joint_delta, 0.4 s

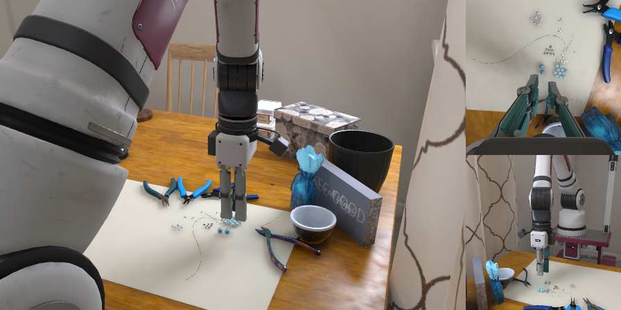R joints 14 34 21 110 -19 38 -78, 815 20 62, 1 0 -100, 99 11 1, 17. Torso joints 305. Camera 196 -215 447, 85 34 -40, 37 -93 2

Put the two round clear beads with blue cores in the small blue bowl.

R482513505515478477490500
